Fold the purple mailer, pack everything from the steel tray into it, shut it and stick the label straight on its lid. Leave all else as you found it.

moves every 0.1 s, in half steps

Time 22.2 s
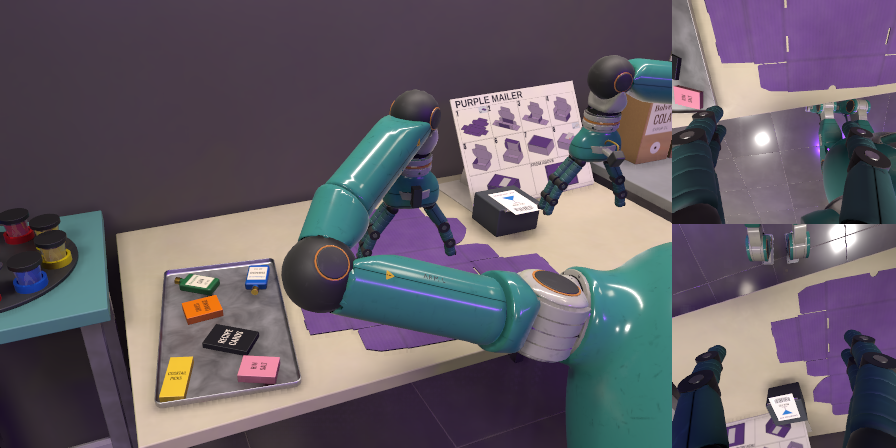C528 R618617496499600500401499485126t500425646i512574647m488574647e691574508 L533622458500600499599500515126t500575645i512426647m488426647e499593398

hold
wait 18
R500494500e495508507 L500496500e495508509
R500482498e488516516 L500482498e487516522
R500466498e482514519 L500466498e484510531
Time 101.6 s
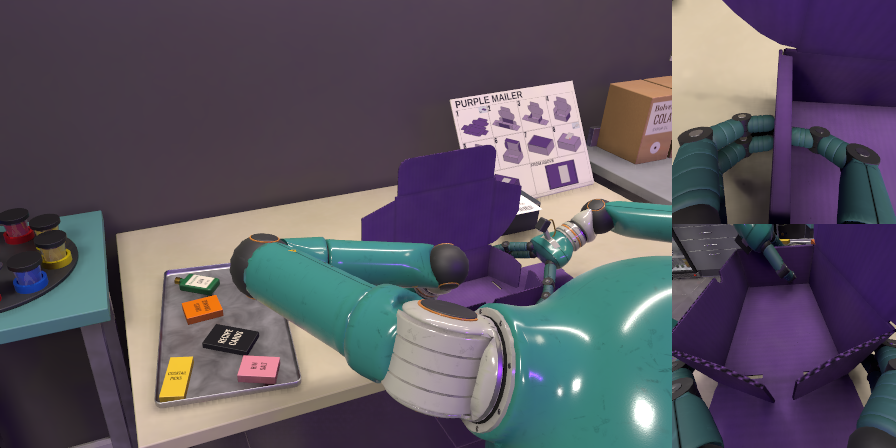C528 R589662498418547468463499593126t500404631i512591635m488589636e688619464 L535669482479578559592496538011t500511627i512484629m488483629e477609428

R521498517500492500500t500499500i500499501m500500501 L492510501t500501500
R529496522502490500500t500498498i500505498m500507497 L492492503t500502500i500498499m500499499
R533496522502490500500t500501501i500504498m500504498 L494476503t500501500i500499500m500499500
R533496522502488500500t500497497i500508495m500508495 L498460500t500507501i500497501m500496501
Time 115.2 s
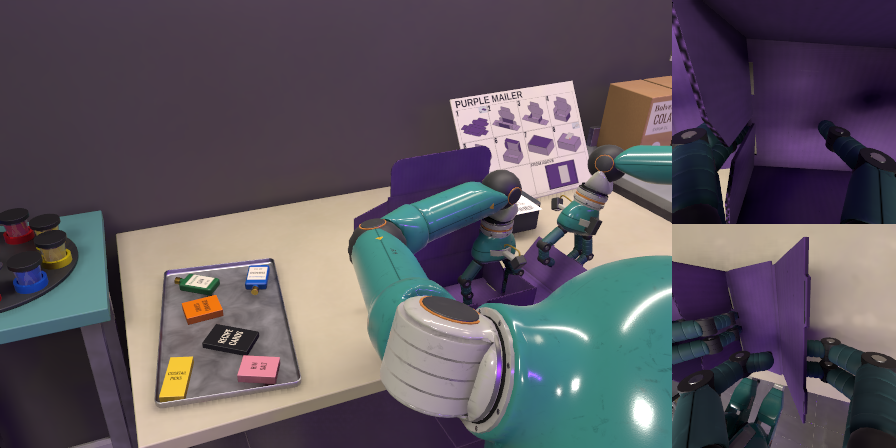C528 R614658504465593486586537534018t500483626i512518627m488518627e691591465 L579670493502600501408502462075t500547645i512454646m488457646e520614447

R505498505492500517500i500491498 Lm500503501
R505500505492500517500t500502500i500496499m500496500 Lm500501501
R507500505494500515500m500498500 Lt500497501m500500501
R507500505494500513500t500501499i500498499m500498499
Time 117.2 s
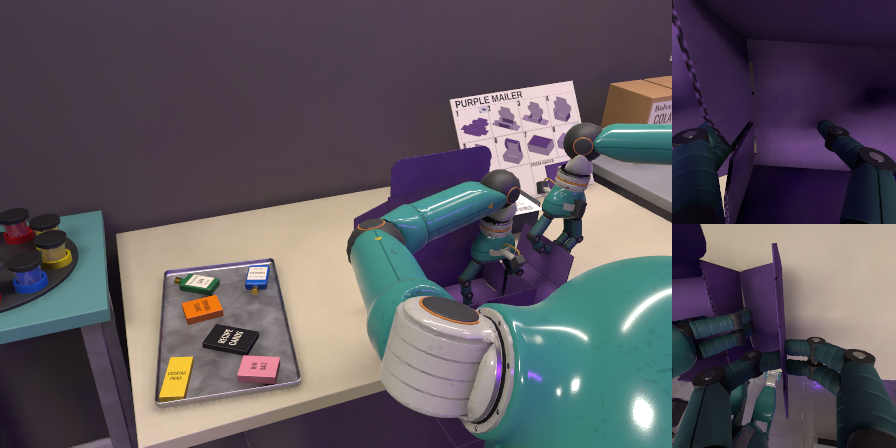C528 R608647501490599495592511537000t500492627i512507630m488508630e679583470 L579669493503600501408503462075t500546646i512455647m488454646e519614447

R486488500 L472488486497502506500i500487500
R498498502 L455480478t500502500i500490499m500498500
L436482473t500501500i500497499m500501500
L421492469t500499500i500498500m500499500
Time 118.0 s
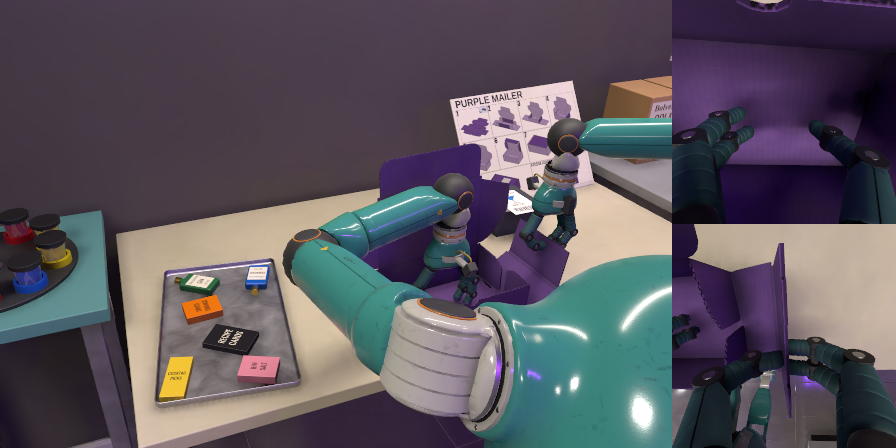C528 R606646501496600498593504537000t500492627i512508630m488508630e676581471 L553668482500600500407500462057t500532644i512454647m488462646e493614439

L483536494t500516502i500500499m500492500
Rt500513490 L494530497t500525504
L496522499498500502500i500491500
Lt500518502i500491501m500489501
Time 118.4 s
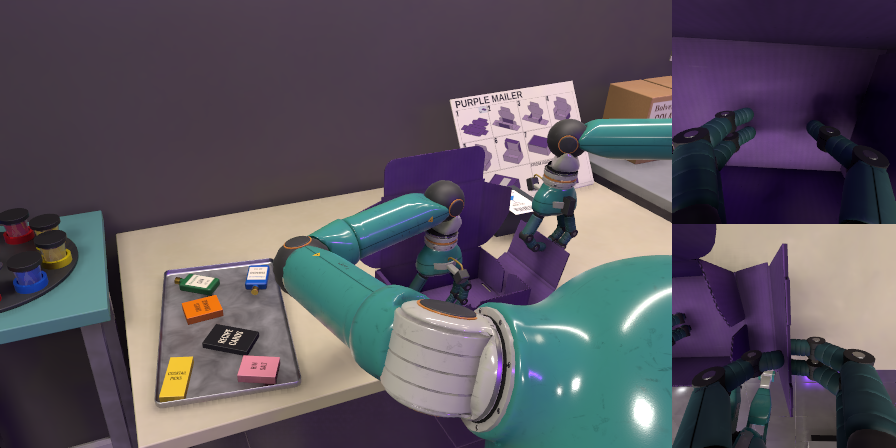C528 R606646501496600498593504537000t500492627i512508630m488508630e676582472 L551670482501600501407502463060t500535644i512459646m488459646e491616437

L498522498498500502500t500518501i500491501m500491501
R496498501501500496500 Lt500518501i500493501m500492501
R473488492505502489500 Lt500516500i500493501m500492501
R447478483508502483500 Lt500510500m500492501
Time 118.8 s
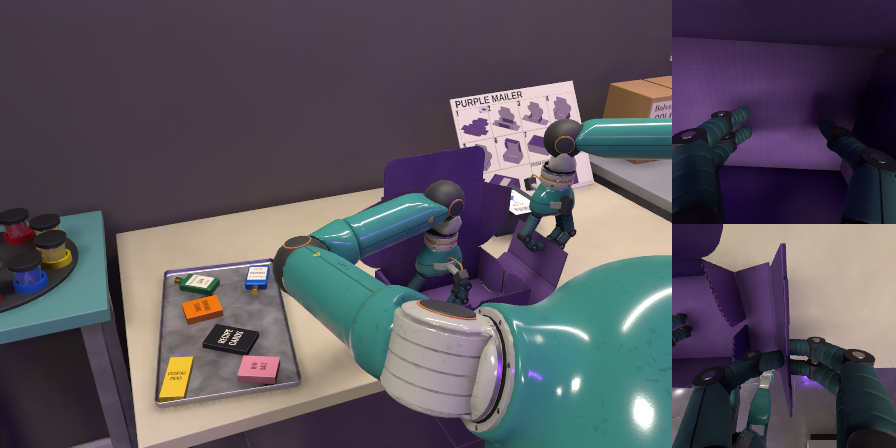C528 R604645500499600500593501537000t500492627i512507630m488508630e673581473 L551670482501600501407501463079t500551645i512455646m488456646e491616437

R432478479509500479500e410478523
R428482478507500479500e405476517 Lt500502500i500494501m500492501
R426490476507500481500 Lt500499500i500497500m500495500
R428498478506500485500t500510493i500490494m500490494 Lt500491500i500502500m500501500
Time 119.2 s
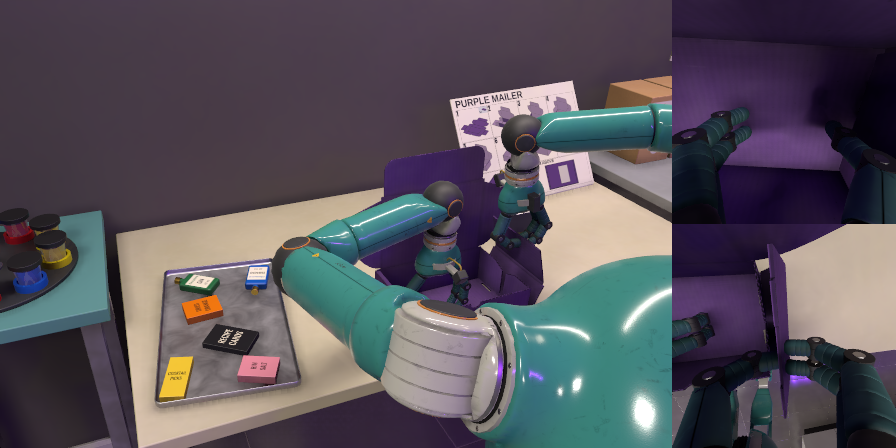C528 R590640495515599506592484536000t500492627i512508629m488508630e654576476 L551670482502600501407502463084t500555645i512454646m488455647e490616437

R450504487t500504498i500496499m500496499 Lt500487500i500506500m500505500
R475508497t500499500i500501501m500501501 Lt500485500i500508500m500506500
R503506508497500508500t500498499i500502500m500502500 Lt500488500i500506500m500505500
R520504515496500513500t500500499i500501500m500501500 Lt500492501i500504501m500502501
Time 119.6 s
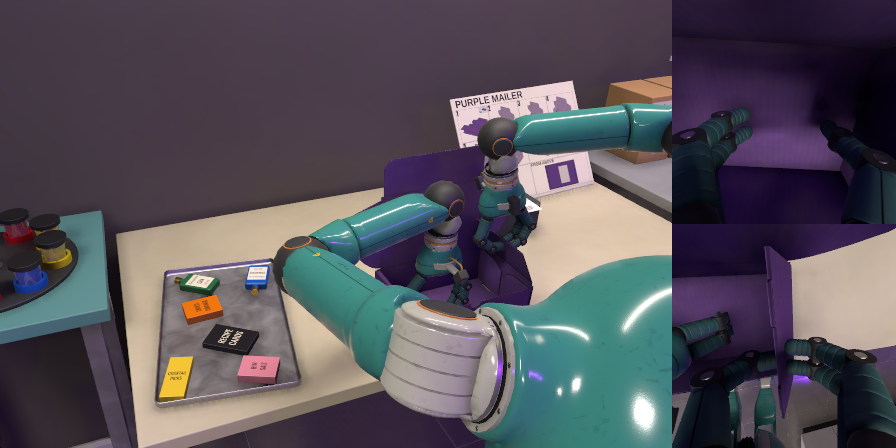C528 R584640492517598507592482536002t500490628i512509630m488509630e648576477 L551670482501600501407502463076t500549645i512455646m488457646e491616437

R531502516494500513500t500499500i500501500m500501500 Lt500495501i500502501m500501501
R530500514494500513500t500496500i500505500m500505500 Li500501501m500500501
R530504514492500515500t500492501i500510500m500509500 Lt500497500
R530506514491502519500t500496501i500505500m500505500 Lm500499500
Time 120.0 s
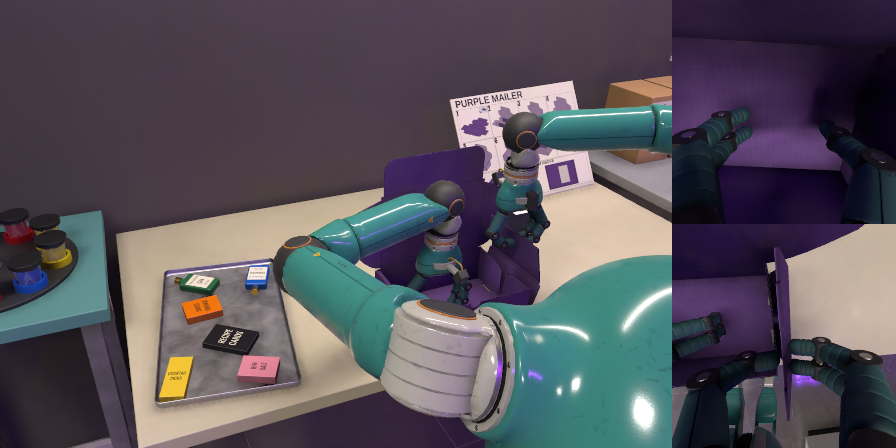C528 R590640495506600503593493537010t500486628i512514630m488514630e659578476 L551670482501600501407501463076t500548645i512455646m488456646e491616437

R532508516491502521500t500493501i500507500m500507500 Lt500498500i500500501
R532510516493500521500t500496501i500503500
R532510514491500521500t500493502i500506501m500506501
R532508514491500521500t500496501i500503501m500502501e554508482
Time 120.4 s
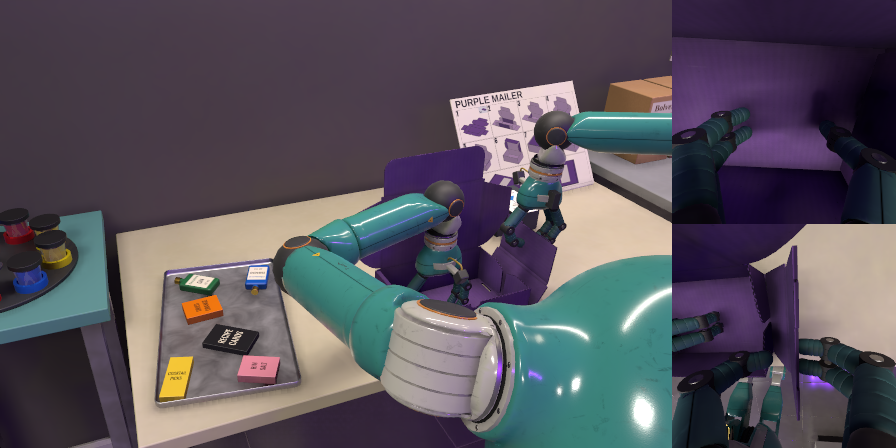C528 R597642498490599496593510536023t500480629i512520630m488521630e672581473 L551670482501600501407502463076t500548645i512455646m488456646e491616437

R532504516491500519500t500493501i500506500m500505500
R532498516493500519500t500497500i500502500m500502500 Lm500498501
R534488515493500519500t500494500i500506500m500506500 Lt500499501
R534476515492500517500t500498500i500502500m500503500
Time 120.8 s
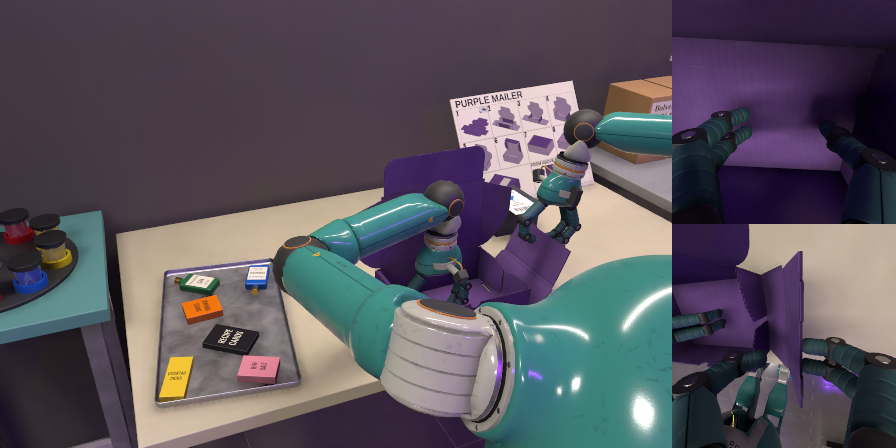C528 R604641501476597491590526535033t500474630i512525631m488525631e683583469 L551670482501600501407502463076t500548645i512455646m488456646e491616437

R532470516492500517500t500494500i500506500m500506500
R531472516492500515500 Lt500499500
R520484511495500511500i500504500
R507496505
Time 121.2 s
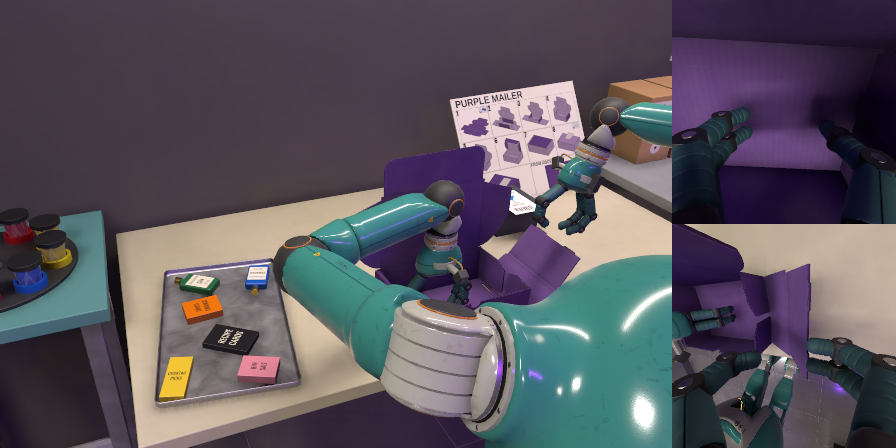C528 R610635503465593486586537534044t500468630i512530631m488530631e689583465 L551670482501600501407502463076t500548645i512455646m488456646e491615437

hold
hold
hold
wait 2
Re503520504
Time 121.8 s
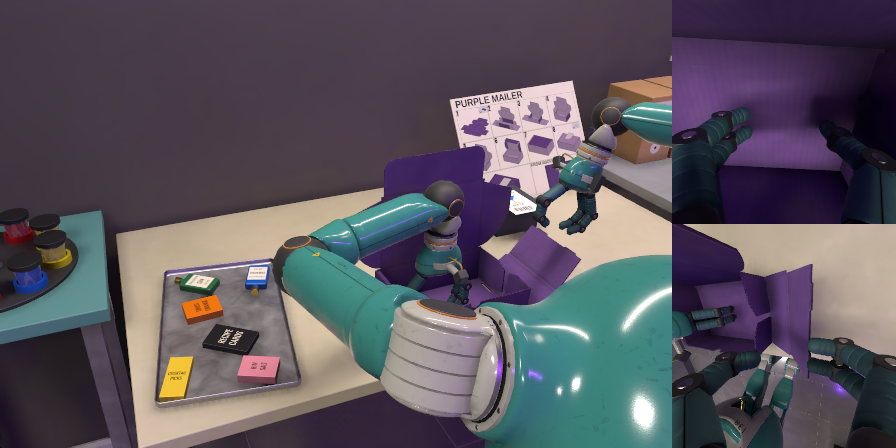C528 R610635503465593486586538534045t500468630i512531631m488531631e689583465 L551670482502600501407502463076t500548645i512455646m488456646e491616437

Re501536506 Le504514499
Re501544506
Re501540504
Re497542506
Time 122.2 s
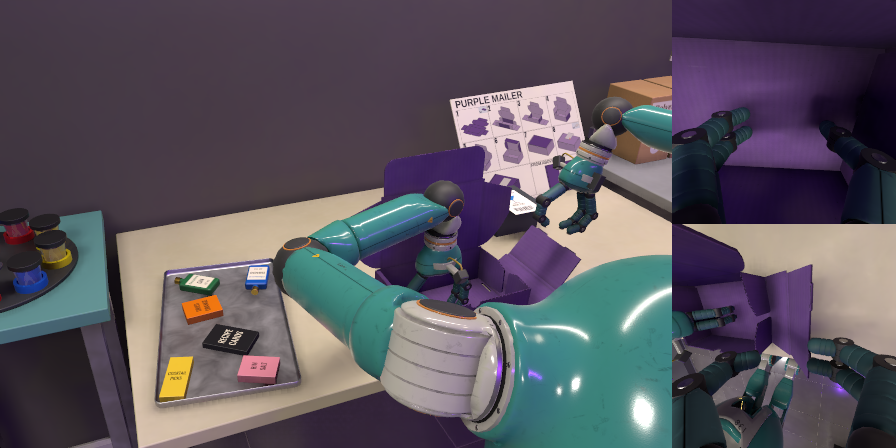C528 R610635503465593486586538534045t500468630i512531631m488531631e689591466 L551670482502600501407502463076t500548645i512455646m488456646e491616437

Re493542507
Re491546507
R498500502e491544505
Re489546506
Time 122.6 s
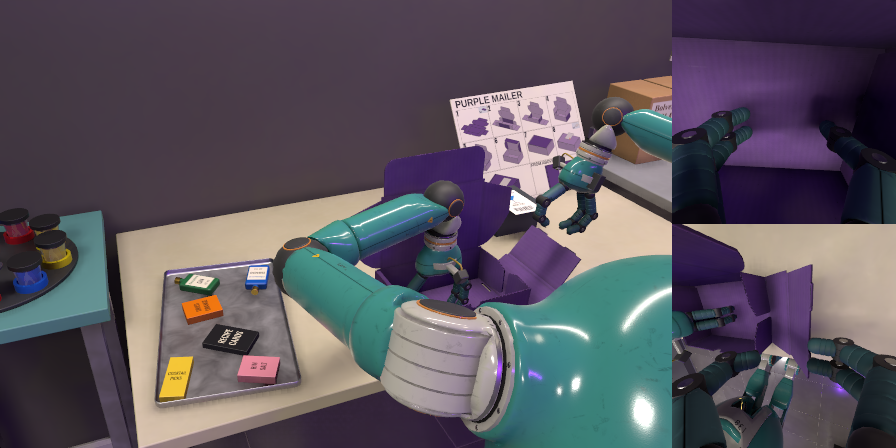C528 R610635503465593486586538534045t500468630i512531631m488531631e687601467 L551670482502600501407502463076t500548645i512455646m488456646e491616437

Re483548506
Re481546507
hold
hold
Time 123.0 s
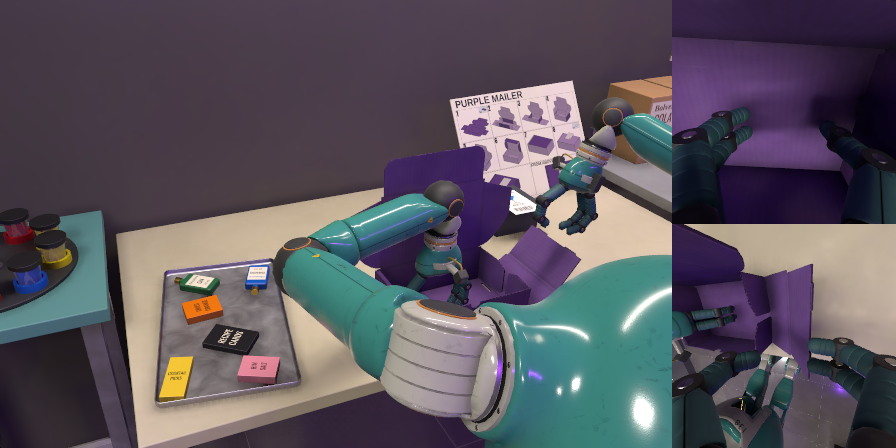C528 R610635503465593486586537534045t500468630i512531631m488531631e685609468 L551670482502600501407502463076t500548645i512455646m488456646e491616437

hold
hold
R526518527511504505500
R553536549519508507500
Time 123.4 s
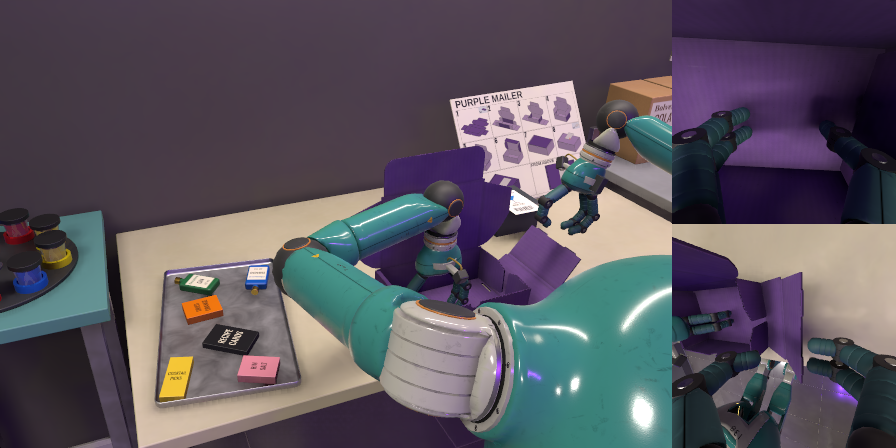C528 R614637507463593492586537534045t500468630i512531631m488531631e687609467 L551670482502600501407502463076t500548645i512455646m488456646e491616437

R567546559523510509500
R560548556525510509500
R542560541525508507500
R524572525525508505500
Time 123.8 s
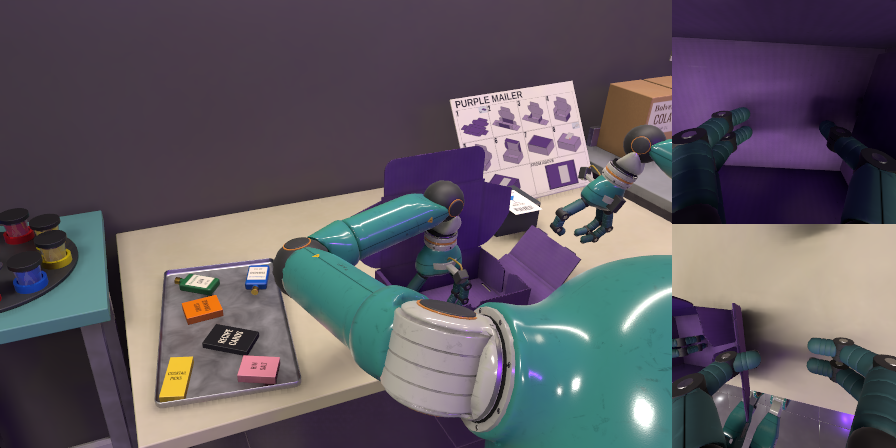C528 R625649517458590511587536535045t500468630i512531631m488531631e697613458 L551670482502600501407502463076t500548645i512455646m488456646e491616437

R497574508522508499500
R475570493519506491500
R460564485516502486500
R453556482514502484500
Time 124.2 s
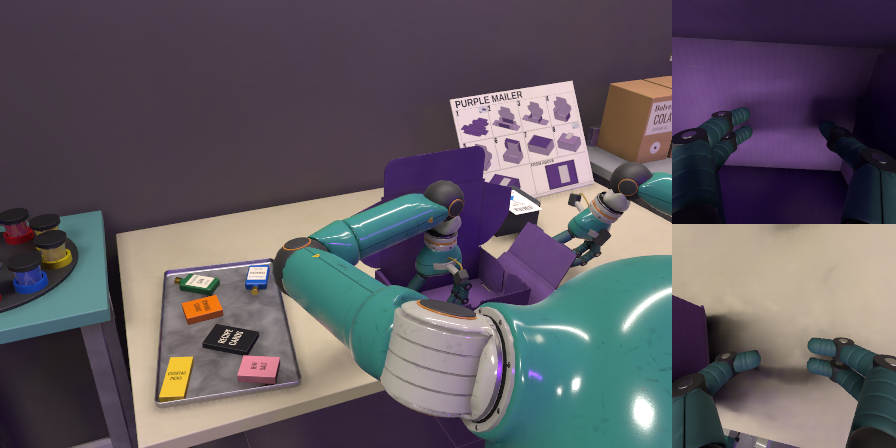C528 R619663516465590525590525536045t500468630i512531631m488531631e699619456 L551670482502600501407502463076t500548645i512455646m488456646e491616437

R455532484509502489500
R466510489503500495500
R477498493500500502500
R485492494499500504500
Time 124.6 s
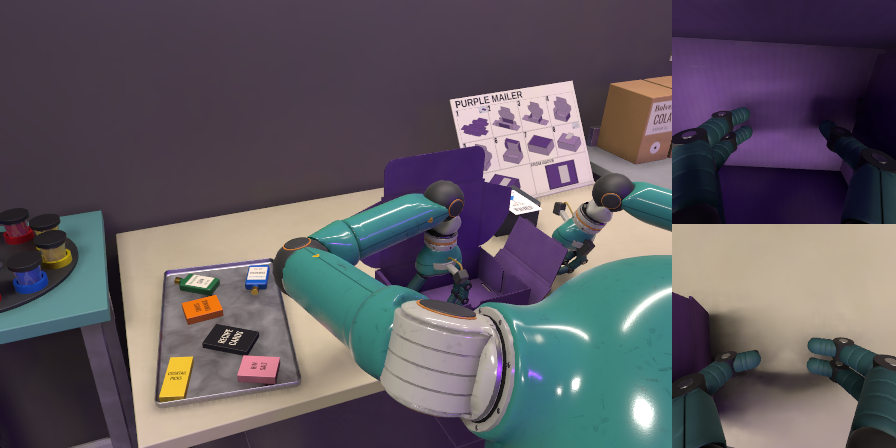C528 R613665513467590527591522536045t500468630i512531631m488531631e695623458 L551670482502600501407502463076t500548645i512455646m488456646e491616437

R485488496497500505500
R481484495495500509500
R473480492489500526500t500500499
R462476487484500543500
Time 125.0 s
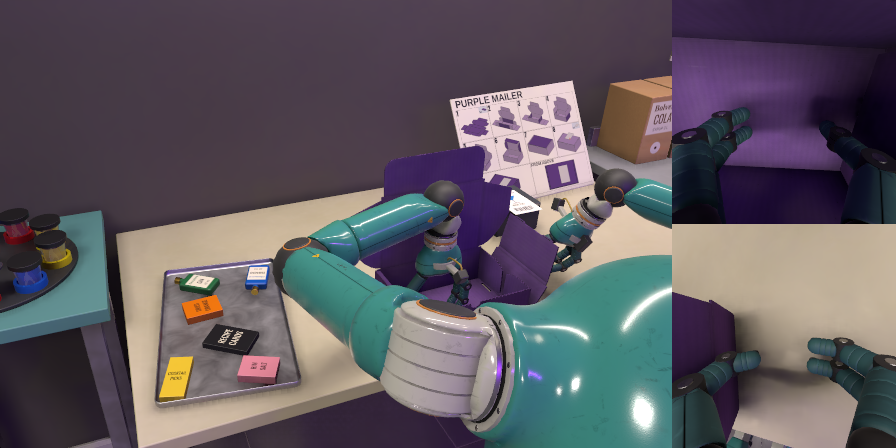C528 R608661511455586522587536535045t500468629i512531631m488531631e695624458 L551670482502600501407502463076t500548645i512455646m488456646e491616437

R454474490485502540500
R451474495490502532500t500499500
R447474495494502527500
R447476495493504525500
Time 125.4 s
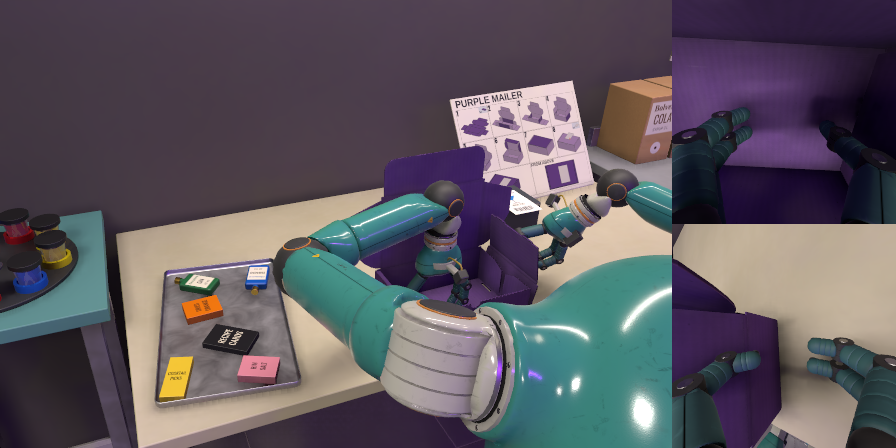C528 R596655509436575517576558530045t500468629i512531631m488531631e693629457 L551670482502600501407502463076t500548645i512455646m488456646e491616437

R447478493493502523500
R448482491495502523500
R450494489495502521500t500499501
R451506485494500517500t500501501
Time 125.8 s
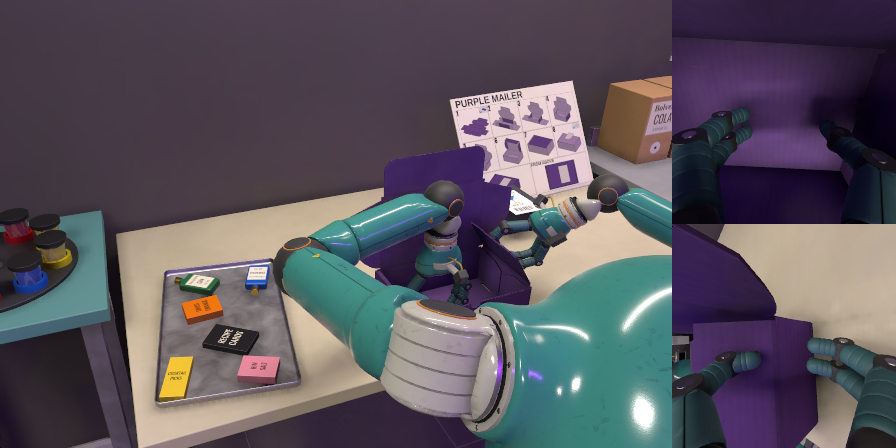C528 R585651507425564515566571526045t500468629i512531631m488531631e689634457 L551670482502600501407502463076t500549645i512455646m488456646e491616437

R458512486499500504500t500504500i500498499m500498499
R464514487503500492500t500506499i500495498m500495498
R470518488507500481500t500509498i500491497m500491497
R479522491510500472500t500509498i500491497m500490497
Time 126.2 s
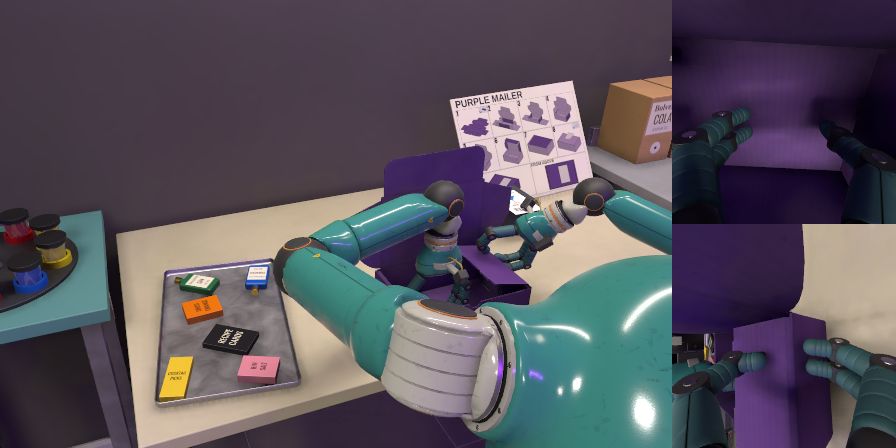C528 R580653505430569518571565529034t500475627i512525628m488529628e684635460 L551670482501600501407502463076t500549645i512456646m488457646e491616437

R481526491512500468500t500505499i500496499m500493499e470476530
R484530490513502466500t500500501i500501501m500495501
R488532490518504467500t500496502i500505502m500498502
R493530491524506470500t500495503m500499503
